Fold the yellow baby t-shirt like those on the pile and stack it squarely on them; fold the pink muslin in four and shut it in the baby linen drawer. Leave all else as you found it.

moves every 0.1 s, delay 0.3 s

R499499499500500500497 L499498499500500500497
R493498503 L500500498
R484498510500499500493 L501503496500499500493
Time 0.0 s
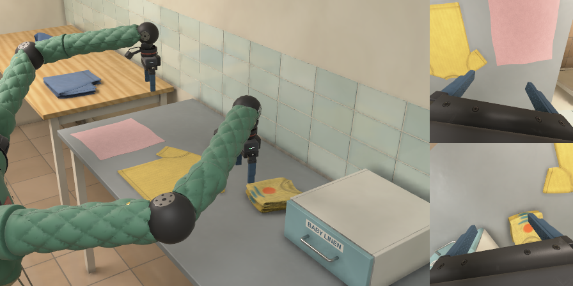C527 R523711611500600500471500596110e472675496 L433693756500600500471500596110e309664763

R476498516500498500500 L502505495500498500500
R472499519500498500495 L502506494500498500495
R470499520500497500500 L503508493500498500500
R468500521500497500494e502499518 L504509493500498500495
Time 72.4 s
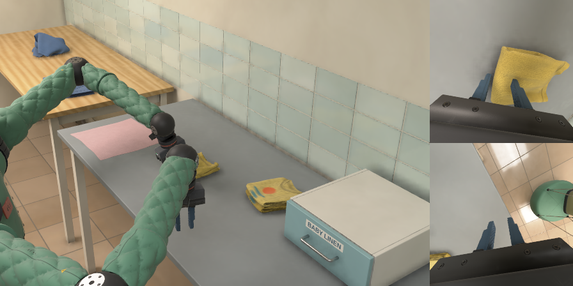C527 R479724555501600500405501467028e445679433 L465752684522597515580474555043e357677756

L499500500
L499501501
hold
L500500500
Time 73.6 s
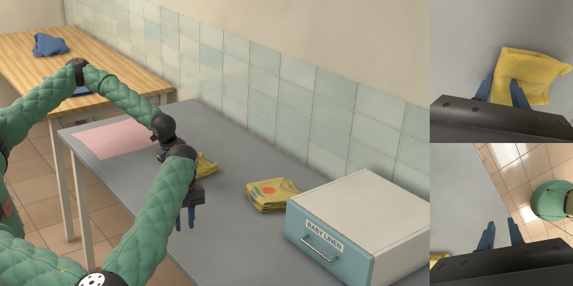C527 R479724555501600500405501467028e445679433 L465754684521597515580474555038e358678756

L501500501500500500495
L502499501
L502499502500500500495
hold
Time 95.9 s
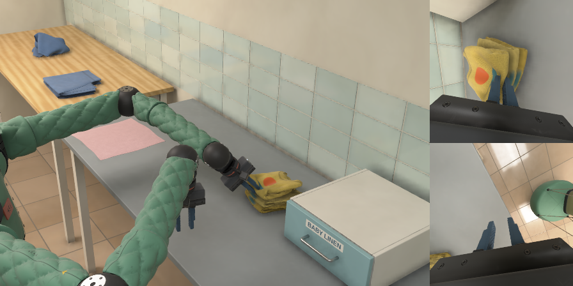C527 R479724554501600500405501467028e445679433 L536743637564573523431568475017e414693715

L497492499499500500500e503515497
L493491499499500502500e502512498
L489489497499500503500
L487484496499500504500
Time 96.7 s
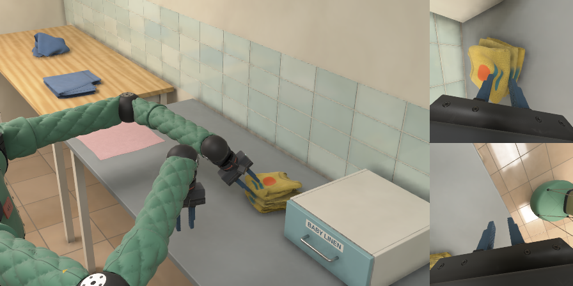C527 R479724555501600500405501467028e445679433 L533737635561576522428565474034e413698716

L493468508504512512500e501483496
L495471509503511511500e502487495
L497481507502507507500e502490495
L498492503e503500496
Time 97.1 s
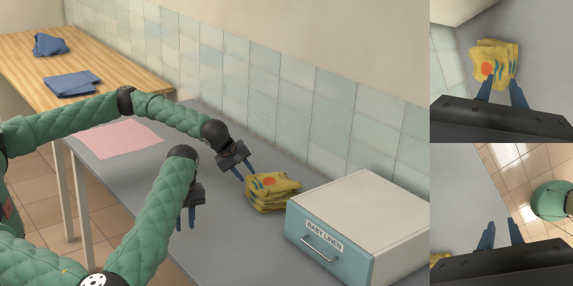C527 R479724555501600500405501467028e445679433 L528727636551584519417554486034e412690716

Le504505496
hold
R500499499 L498499501500501500500
R509496494501499499500 L497497502501503500500
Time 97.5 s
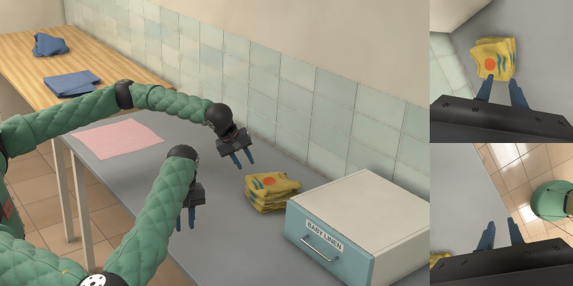C527 R479724554501600500405501467028e445679433 L527719638544589516411545497034e412686716

R518494488502499497500 L496497503502505501500
R525494483502498495500 L496496504503507502500
R529494481503498494500 L495496504503508502500
R532494479503498494500 L495496506503508502500
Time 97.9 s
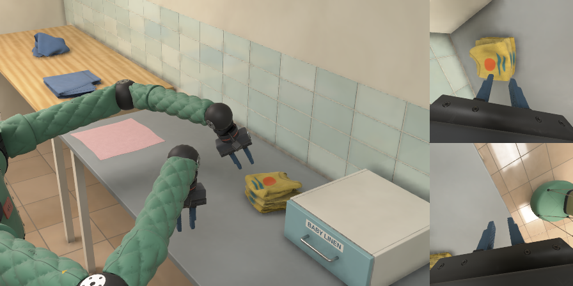C527 R481724553501600501406501467028e445679432 L527719638544589516410544499034e412686717

R534494478503497493500 L494496506504509502497
R536494478504497493500e492505491 L494495506504510503497
R538494478504497492500 L494495506504511503500e499496500
R538494479504497492500 L494495507505511503500e499496500
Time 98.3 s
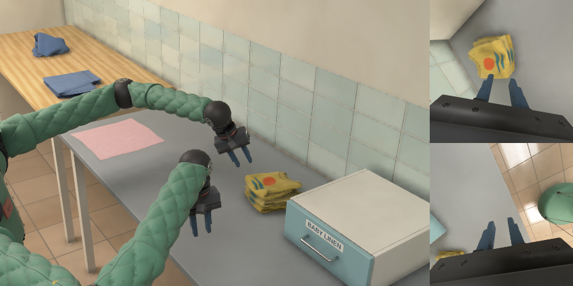C527 R493722545508600505407510465028e441682427 L525718640543589515410542511034e410685718

R537495481504497492500 L494495506505511503500
R538496484505497491500 L493497506505512503500
R537497488505497491500 L493496507505513503500
R535497492505497491500 L493496507505513503500
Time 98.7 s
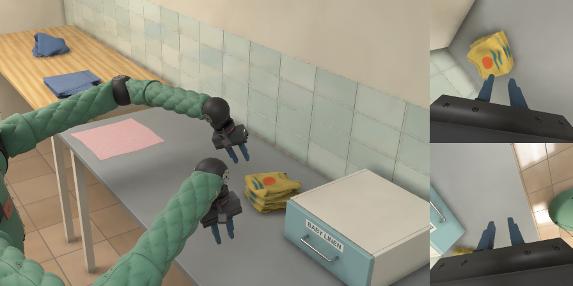C527 R509720536518598511410521461028e436684422 L523717642541590515411537527031e408682720

R533497496504497491500e505504504 L493497507505513503500
R531498502504497491500e507503506 L493498506505514503500
R530498507504497491500e510504509 L493498506506515503497
R528500509504497491500e512505511 L493498506506516503500
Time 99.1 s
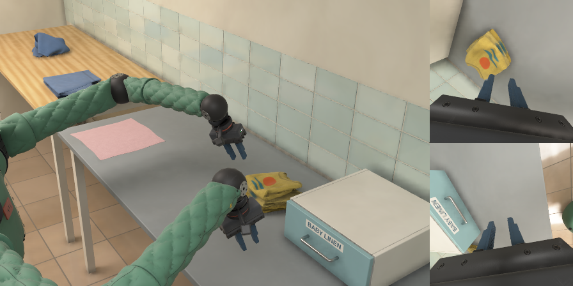C527 R526720530529594520415534459028e434687420 L521716645540591514416530546031e406682722

R526501509504498492500 L493498507505517502500
R526503510503498493500 L493498507505518502500
R525504511503498493500 L493499506505518502500
R523506511503498493500 L493498505505517502500e497501503
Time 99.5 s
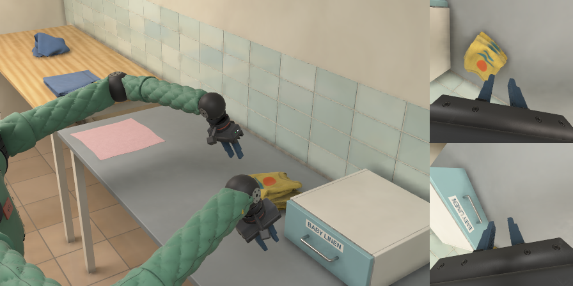C527 R539720532539588526422547458028e436688421 L518716647539591513427522565028e404681724

R521507509503499493500 L493498506505517502500e497501503
R520508510503499493500 L493498506505516502500e497501503
R518507511503499493500 L494499505504515502500
R517507511502498494500 L495499504504515501500
